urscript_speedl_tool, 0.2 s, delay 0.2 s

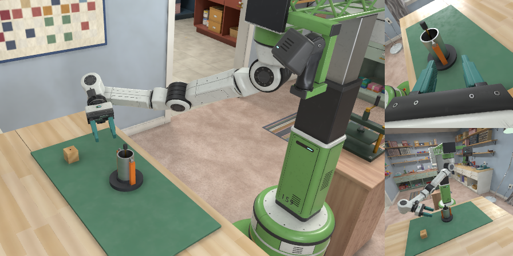R -260 709 1098, 35 48 -80, -93 9 -35, 50. Base. Camera 840, 3 51 86, 100 -7 0

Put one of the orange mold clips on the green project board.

speedl(in_tool([-0.013, 0.004, 0.079, 0.27, -0.14, -0.25]), a=5)
rq_move(120)
set_base([0.000, 0.000, 0.00])
